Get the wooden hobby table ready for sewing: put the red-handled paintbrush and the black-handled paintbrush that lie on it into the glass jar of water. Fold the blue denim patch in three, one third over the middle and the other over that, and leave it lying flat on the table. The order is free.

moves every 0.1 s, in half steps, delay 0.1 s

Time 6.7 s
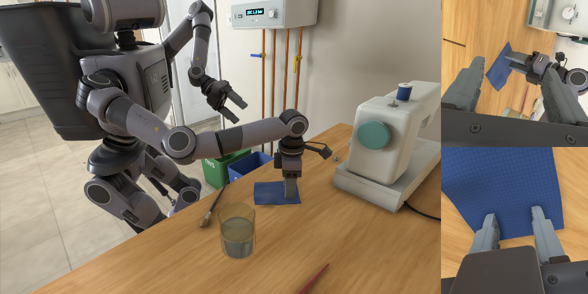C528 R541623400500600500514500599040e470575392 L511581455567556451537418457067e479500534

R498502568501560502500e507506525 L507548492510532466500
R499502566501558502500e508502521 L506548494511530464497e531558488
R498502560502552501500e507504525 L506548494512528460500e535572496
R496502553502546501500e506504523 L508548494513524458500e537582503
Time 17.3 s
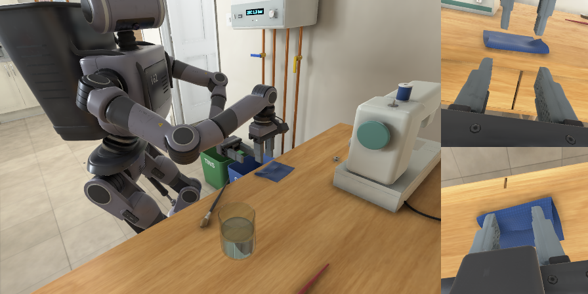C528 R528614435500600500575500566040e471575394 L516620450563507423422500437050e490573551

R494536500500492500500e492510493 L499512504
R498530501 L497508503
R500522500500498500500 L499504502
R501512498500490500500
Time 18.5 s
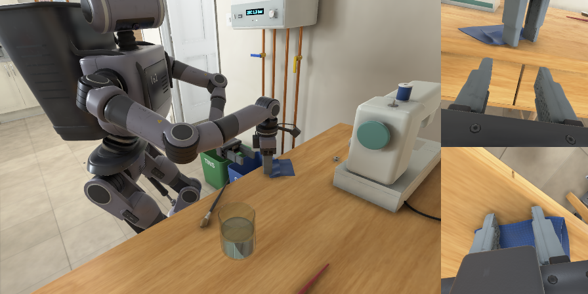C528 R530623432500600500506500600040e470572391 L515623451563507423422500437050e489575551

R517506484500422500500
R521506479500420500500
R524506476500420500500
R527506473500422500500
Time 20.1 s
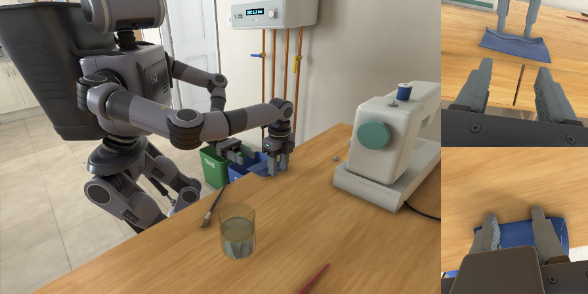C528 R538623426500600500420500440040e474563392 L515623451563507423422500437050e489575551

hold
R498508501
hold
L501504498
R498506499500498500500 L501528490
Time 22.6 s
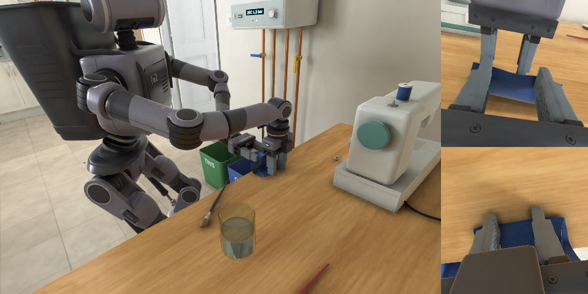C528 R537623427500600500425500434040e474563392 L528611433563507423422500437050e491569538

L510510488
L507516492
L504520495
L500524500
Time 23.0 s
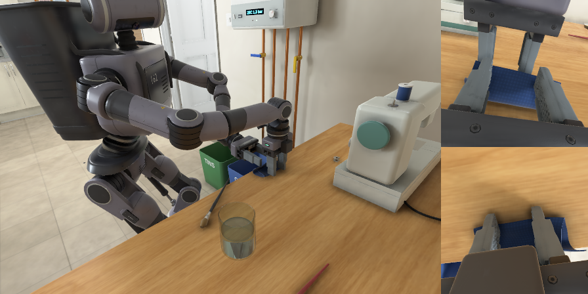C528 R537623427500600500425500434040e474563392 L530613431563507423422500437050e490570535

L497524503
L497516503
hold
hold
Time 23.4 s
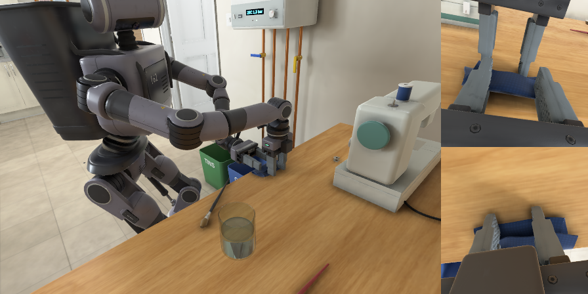C528 R537623427500600500425500434040e474563392 L529617431563507423422500437050e488573534

R501484498 L500504500498500499500
R501464496 L500506500497500497500
R496456499500502500500e498490491 L500506500497500497500
R487466502 L500504500497500497500
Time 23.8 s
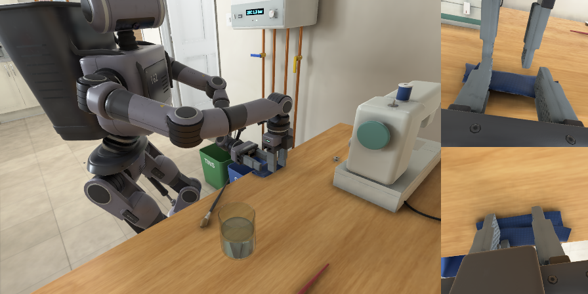C528 R537619427500600500425500434040e474562392 L529618431563505423423500437050e488575534

R480490504500502500500 L500502500497500497500
R477510501500504500500 L499502502497500497500
R484530499 L499504502497500497500
R496538501500502500500 L500506500496500499500
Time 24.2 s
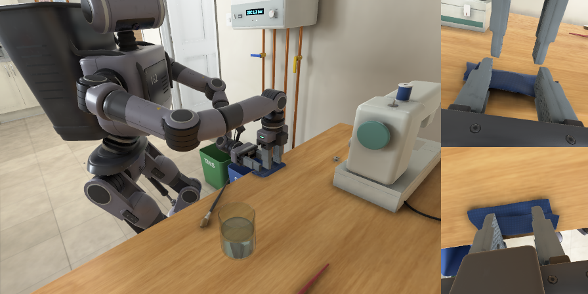C528 R533616427500600500423500436040e473562388 L529618432563502423423500437050e487576534

R500536500 L500510500498500499500
R500528500 L500512500
R500516500 L500512500
hold
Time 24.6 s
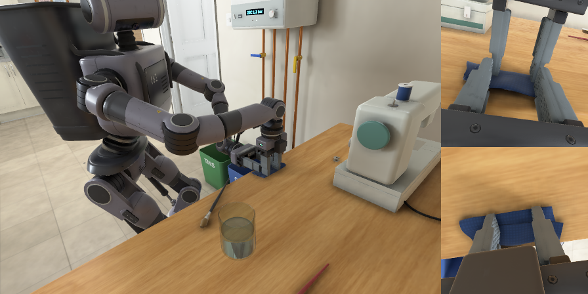C528 R533622427500600500423500437040e472565388 L529619432563499423423500437050e486578533

L501500498
L503488497504500501490e509482498
L504484495502500501490
L503488497500500500490
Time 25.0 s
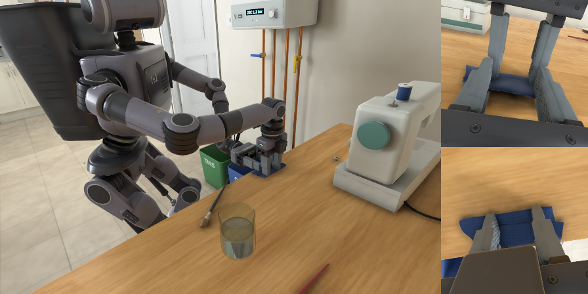C528 R533622427500600500423500437040e472565389 L529618431563500423423500437050e487576533

L502496501500500500470
hold
L502504501
L502510499
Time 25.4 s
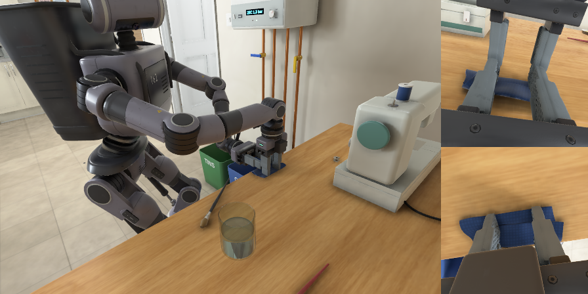C528 R533622427500600500423500437040e472565389 L530616431563500423423500437040e488575533

L501520498
L500524500500500500511
L500516500
L500512500
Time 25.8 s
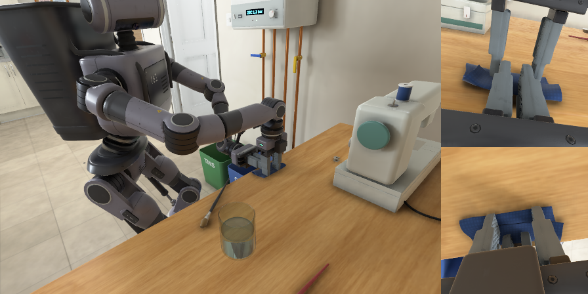C528 R533622427500600500423500437040e472565389 L530619431563499423423500437012e486577532

hold
L495512496503502503530
hold
hold
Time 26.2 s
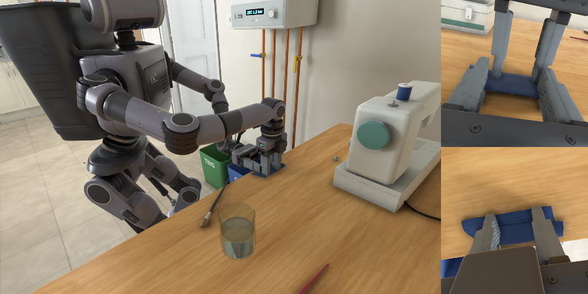C528 R533622427500600500423500437040e472565389 L530619431564499423423500436059e486577532

hold
L495512496503500503535
hold
L493514496
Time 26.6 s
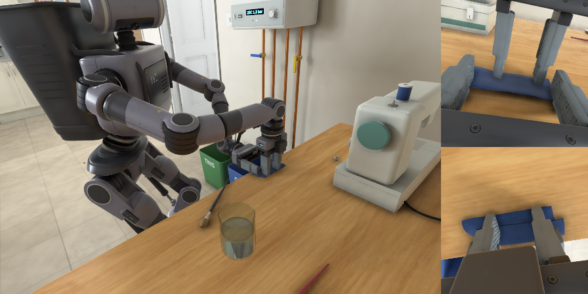C528 R533622427500600500423500437040e472565389 L531619432565499424424499435093e486577532

L493514496504504501500
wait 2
L491512495
hold
L493510496
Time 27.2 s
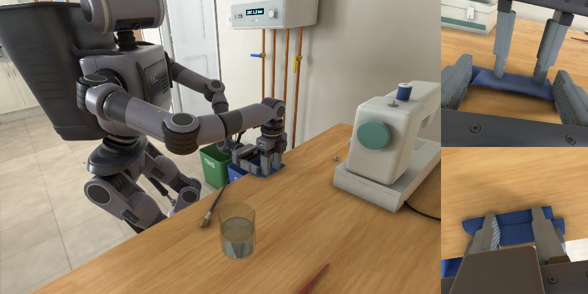C528 R533622427500600500423500436040e472565389 L531619432564499423423499436093e486578532

L491492495508502502500
R502512499 L488472498509502505500
R506512494 L478464523509502505500
R510512488 L465474546509502505500
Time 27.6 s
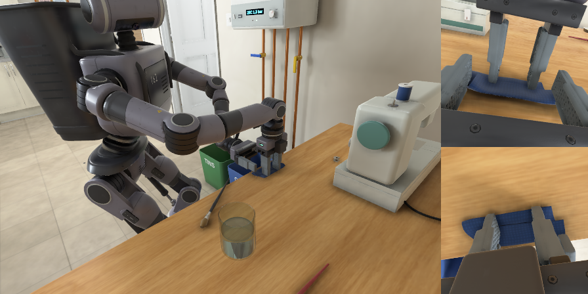C528 R533622427499600500423500436040e472565389 L529615432564503423423500436094e488575534

R516512482 L452478561505500504500e517466562
R518512476 L445476565
R515512479 L450476562
R508508488 L457478552
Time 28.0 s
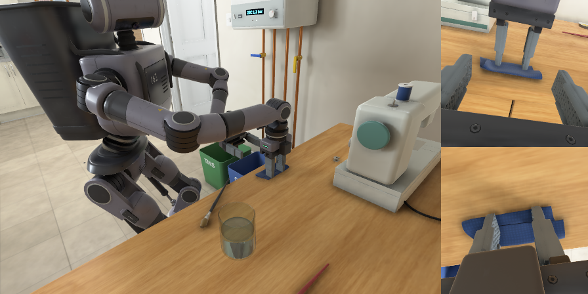C528 R536622424499600500423500437040e473564390 L519610444563507423423500437094e492568548

R504492493 L467484540
R502470494 L477490528
R501446498 L487494515
R500432500
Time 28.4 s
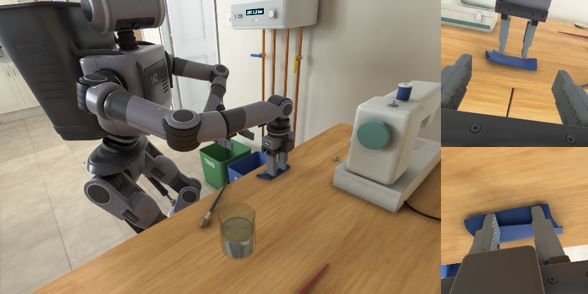C528 R536618423500600500423500437040e473563389 L511606454563507423423500437094e492566557

R502434501
R499446502
R500470500
R501490498
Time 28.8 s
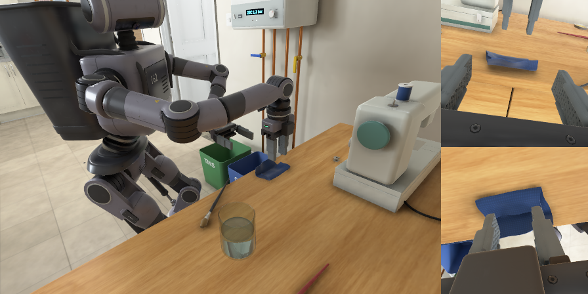C528 R537605423500600500423500437040e473556388 L511605454563507423423500437094e492565557

R500500500
hold
hold
R507520498 L510506486500500500476
R512542493 L521514471500500500460
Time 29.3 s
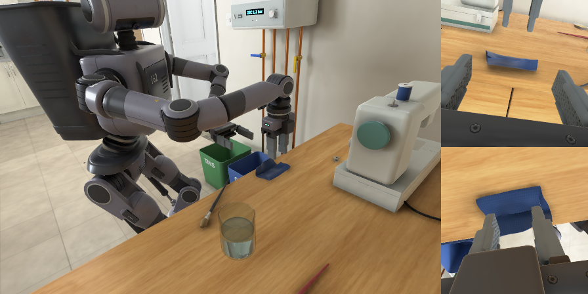C528 R537605423500600500423500437040e474556388 L511606454563507423423500437094e492566557

R513556491 L531524459500500500460e502510459
R513560491 L539528453500500500460
R510554495 L542526450500500500461
R507544498 L542522450
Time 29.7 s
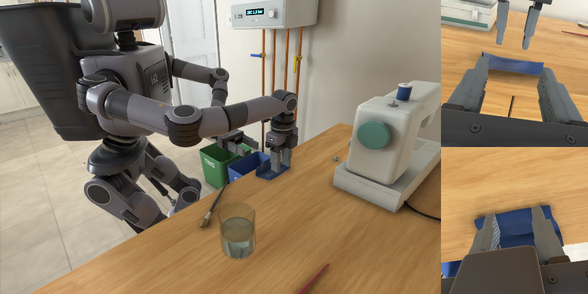C528 R539615421500600500423500436040e474560390 L517610445563507423423500437058e492568549

R502532499 L537516455
R501522498 L533510460
R501512498 L529502467
L525498472
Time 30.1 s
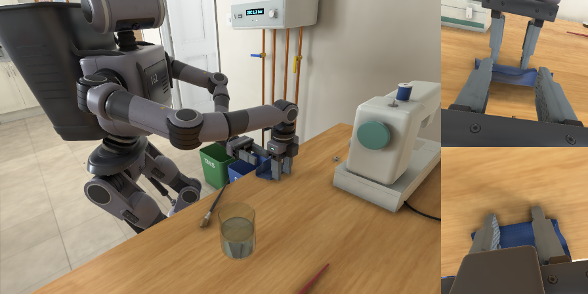C528 R540623421500600500423500436040e474563392 L526614435563507423423500437050e490572539

L522500475
L520502477
L517508480
L513512483
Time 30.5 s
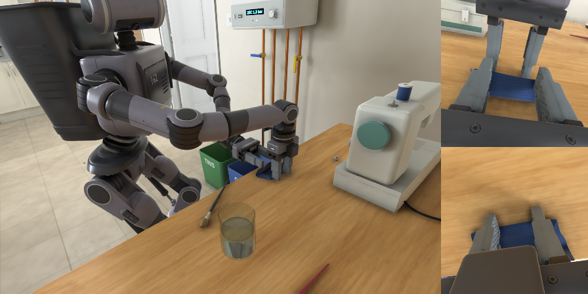C528 R540623421500600500423500436040e474563392 L531614429563507423423500437050e489572533

L509516490
L506516494
L506512494
L507506490
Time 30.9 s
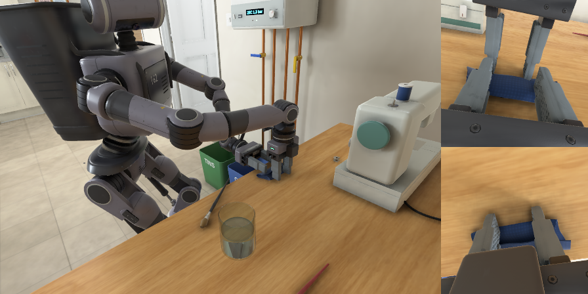C528 R540623421500600500423500436040e474563392 L533617426563507423423500437050e487575530

L510502488
L512500489
L507500492
hold
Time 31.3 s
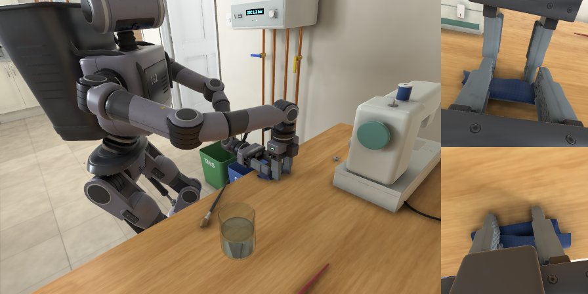C528 R540623421500600500423500436040e474563392 L535617424563507423423500437050e486575527

hold
L499504504498496499500
L498506506499490498500e494504492
L496506505497486497500
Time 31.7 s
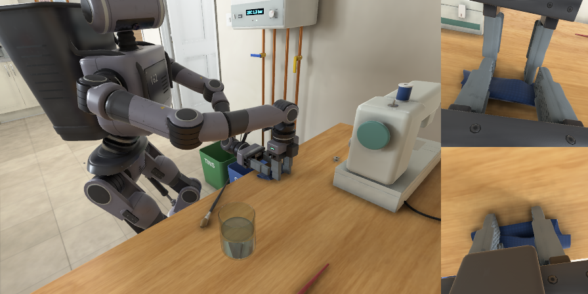C528 R540623421500600500423500437040e474563392 L535618424565506424424500435050e485576526

L494506505497484497500
L494504505498486499500
L496502505500488500500
L499502504500492500500
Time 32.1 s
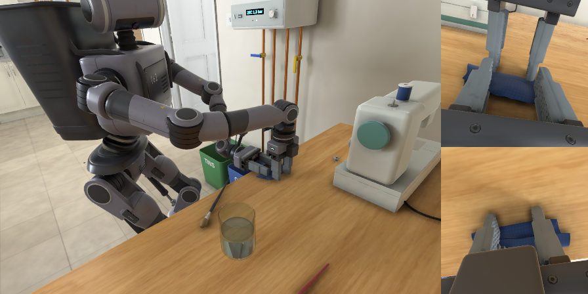C528 R540623421500600500423500437040e474563392 L534618425572504431431500428050e483578524

hold
hold
hold
L500506500499500498500
L500512500
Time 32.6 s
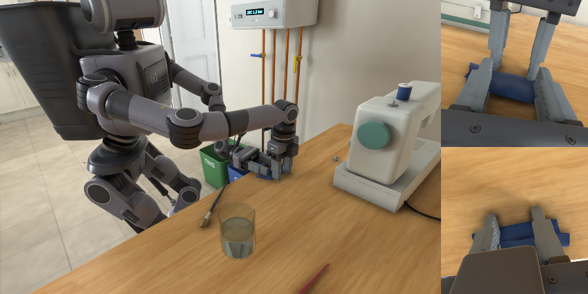C528 R540623421500600500423500436040e474563392 L534618426575504434434500425050e483579524

L500512500498500499500
L500510500501500502500
L502506499508500509500
L502502499515500513500
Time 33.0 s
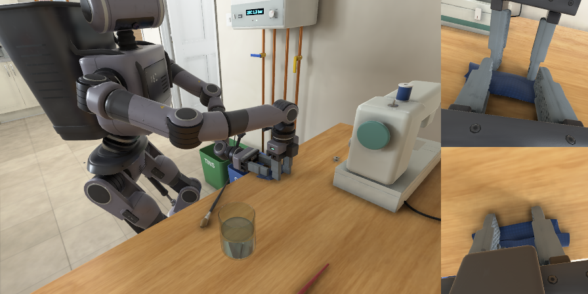C528 R540623421500600500423500436040e474563392 L534619426575501434434499425050e482580523

L503502497513500512500
L506502494506502506500
L507500492
L507498490499504498500
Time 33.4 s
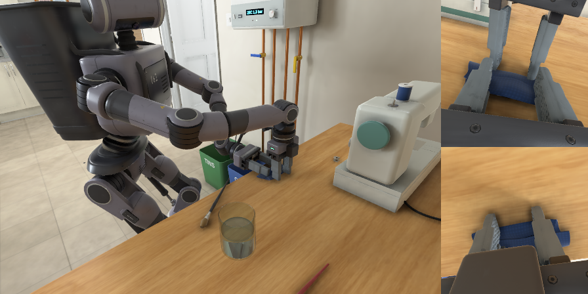C528 R540623421500600500423500436040e474563392 L534619425574511434433500426050e484577524

L509496490497504497500
L507498490499504498500
L504500493
hold
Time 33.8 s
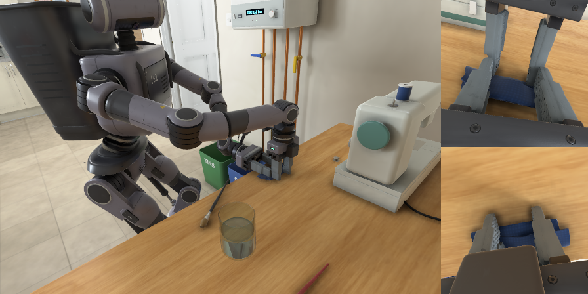C528 R540623421500600500423499436040e474563392 L536618423572509432431500427050e483577522

hold
R496506505 L498500501
R496506507 L493500508498500499500
R490506512 L490500514
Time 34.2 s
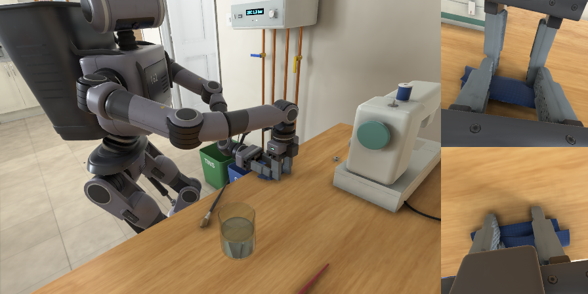C528 R540623421500600500423500436040e474563392 L535618424572509431431500428050e484577523

R487506515 L489500515
R488506513 L490500514
R490504512 L491500510
R494486506 L496502505
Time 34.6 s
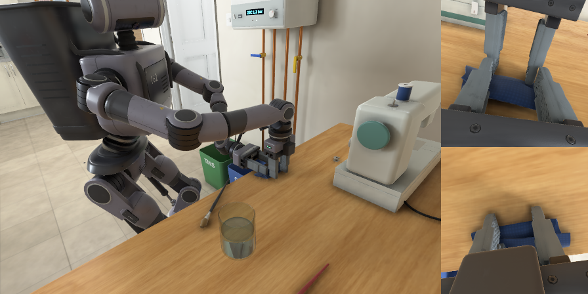C528 R538623423500600500423500436040e474563391 L533618427572508431431500428050e485577526

R501464498
R509444490 L503500497
R513438485 L506500494
R511444485 L507502490
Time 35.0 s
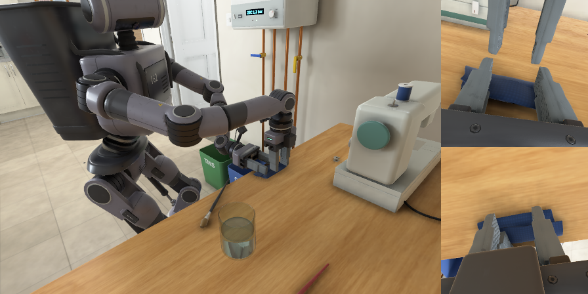C528 R539614423500600500423500437040e474560390 L533618427572508431431500428050e485577527

R508456488 L507502490
R507470492 L507502492
R505482497 L506502494
R502490499
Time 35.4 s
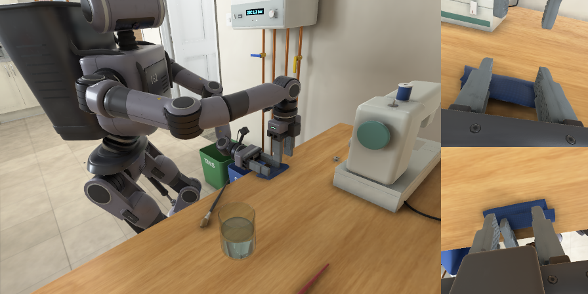C528 R541605420500600500423500437040e475555390 L535618425572508431431500428050e484577524

hold
hold
hold
L500492500500502500500
L498482501499504498500
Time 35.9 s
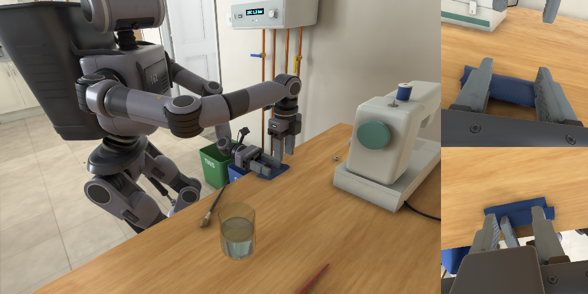C528 R541604420500600500423500437040e475554390 L535618424572508431431500428050e484577524

L490472512499508498500
L481468521498512499500e527470542
L473474534500514500500
L468484538500514500500
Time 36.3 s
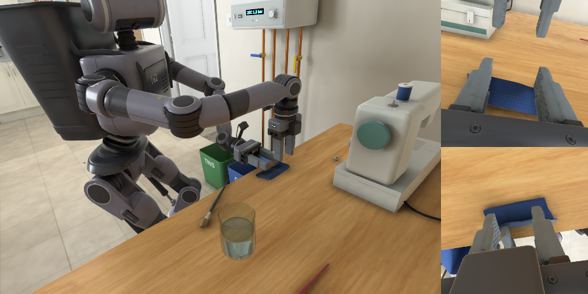C528 R541605420500600500423500437040e475555390 L533613427568507427427500432050e488573530

L479492527
L493498508
hold
hold
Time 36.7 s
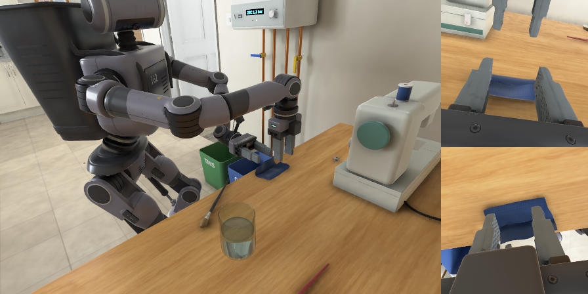C528 R541604420500600500423500437040e475555390 L528611432563507423423500437050e490570538

hold
hold
R493522496500500500480 L493504504507500504516
R485546493 L485508508512500510500
R487558494 L490514505513500512500
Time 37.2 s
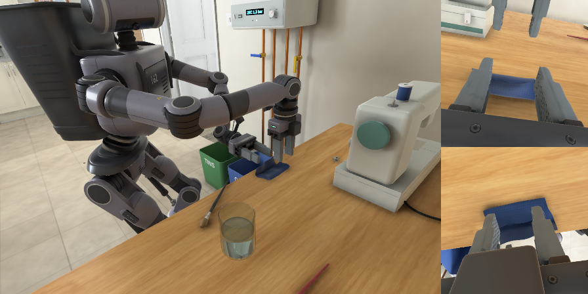C528 R540606420500600500423500437040e475556390 L527611433563509423423500436050e491570538

R496560501 L499514498514500510500
R499552502 L508510488508500507500
R499542502 L516504482503500503500
R500530500 L519504479
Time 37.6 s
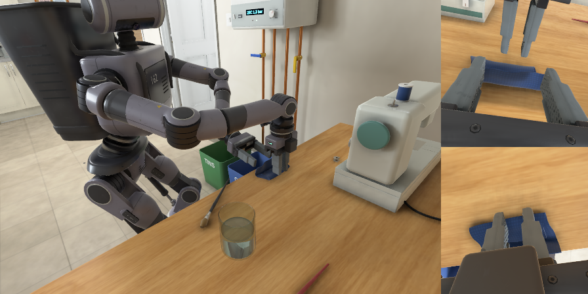C528 R539619419500600500423500437020e473561389 L527614432562520424423500437066e492566537

R502520501 L520504475
R500510500 L517510478
L514516481
L513518485
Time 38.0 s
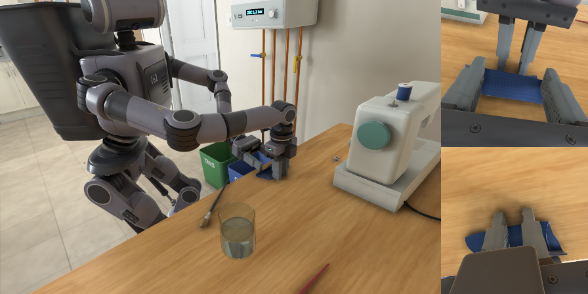C528 R539623420500600500423500436020e473563390 L531615427562521424423500437066e490568532

L510516488
L506512494
L504508495
L505504497
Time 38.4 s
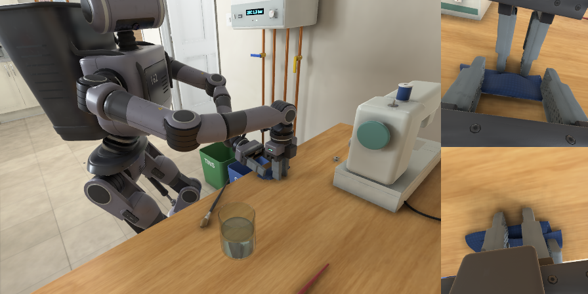C528 R539623420500600500423500436020e473563390 L533618425562521424423500437066e488571528

R497506503 L503502497
R496506505 L505502497498500499500
R494506505 L506500495497500497500
R494506505 L504498495497500497500
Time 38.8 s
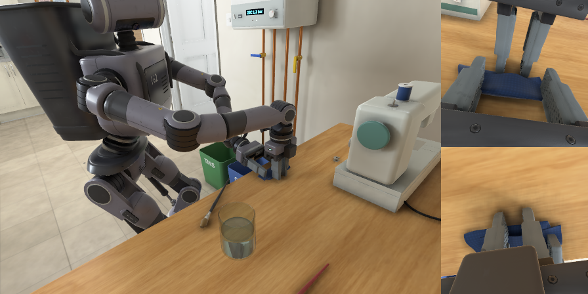C528 R538623420500600500423500436020e473563389 L534619424562521424423500437066e488572527

R494506506 L504498495497500497500
R494506506 L504498495497500497500
R494506505 L503498497497500497500
hold
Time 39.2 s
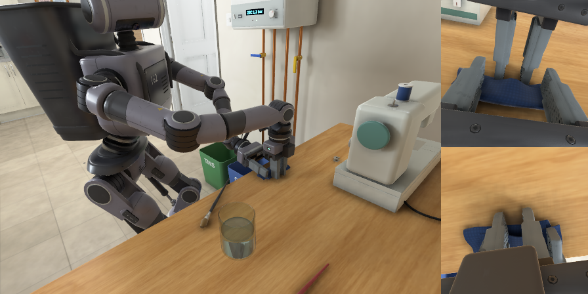C528 R537623421500600500423500436020e473563389 L535618423562517424423500437066e487573526

hold
hold
L500498500489500501500
R498504499 L499494502479500500500
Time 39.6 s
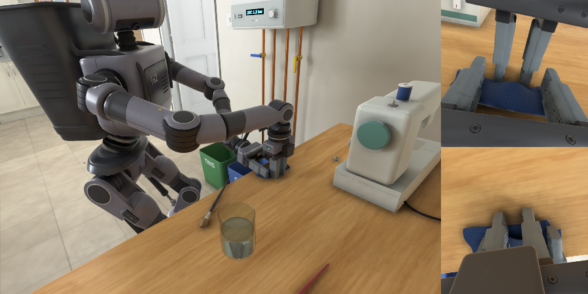C528 R537623421500600500423500436020e473563389 L535618423563515423423499437066e486574526

R501490496 L499496502484500499500
R504472493
R508450488 L503500497498500501500
R510440488 L506500495498500501500
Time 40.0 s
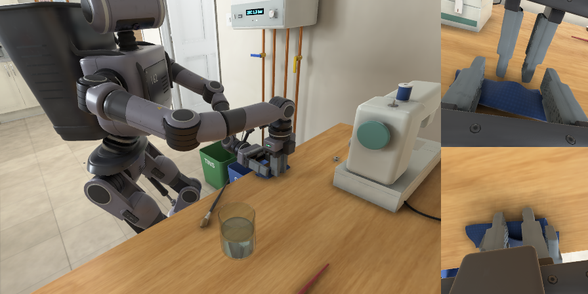C528 R538619420500600500423500436020e473562389 L535617423563507423423493437066e485578527

R509448490 L504502493
R507462492 L506502495499500502500
R504480495 L504504495497500503500
L503504497497500503500
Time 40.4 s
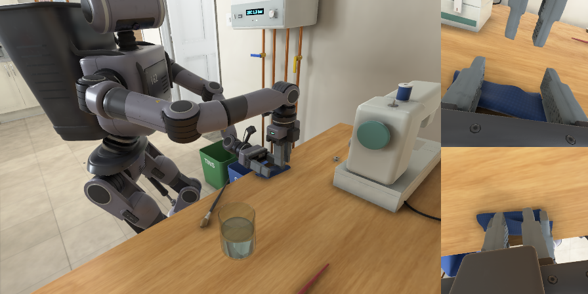C528 R540608418500600500423500437020e474557388 L536617422563507422423491437066e484578525

L501506498495500503500
L502508501493500502500
hold
L499510502499500504500
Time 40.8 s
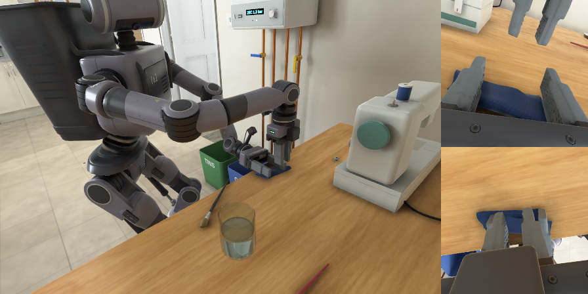C528 R540608418500600500423500437020e474556388 L537618421563505422423489437066e483579524

hold
hold
hold
R485510523500484500492
R470522545500468500500
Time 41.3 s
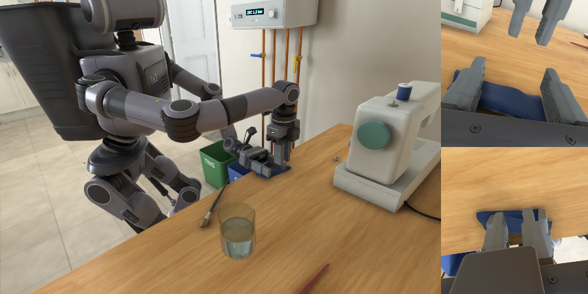C528 R540608418500600500423500437020e474556388 L537618421563505422423489437066e483579524

R462532549500462500500
R463538545500460500500e492528498
R473538534500462500500
R485534521500464500500
